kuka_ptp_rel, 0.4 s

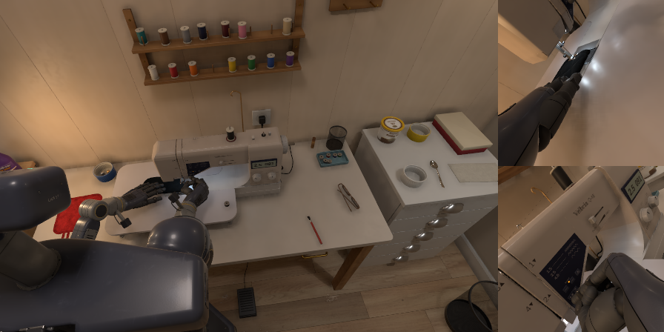R joints 27 -20 -37 114 -63 -29 133, 495 -168 912, 90 36 -24, 37 -93 0, 0, tips 21 44 80, 17 47 124, 6 43 74, -10 40 66, -22 38 60. L joints 19 7 -38 104 20 -66 -25, 459 32 796, 15 -7 -99, -72 67 -16, 30, tips 56 -104 74, 27 -144 97, 5 -153 102, -18 -145 98, -40 -123 85. Torso joints 543. Base. Camera -173 -343 1749, 64 -5 -77, -12 -99 -4

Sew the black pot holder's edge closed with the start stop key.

L: PTP_REL {A1 -0.07, A2 0.35, A3 0.02, A4 -0.28, A5 0.15, A6 0.03, A7 0.10}
L: GRIP(27.1)
